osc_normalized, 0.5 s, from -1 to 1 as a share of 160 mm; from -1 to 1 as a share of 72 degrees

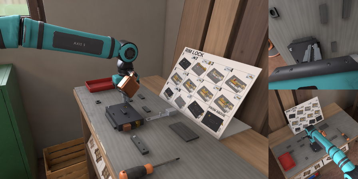R 747 32 74, 0 0 -100, 100 4 0, 8. Camera 464 -708 478, 37 84 -41, 92 -40 0

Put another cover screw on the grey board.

[-0.096, -0.482, 0.040, 0.000, 0.000, 0.000, 0.89]
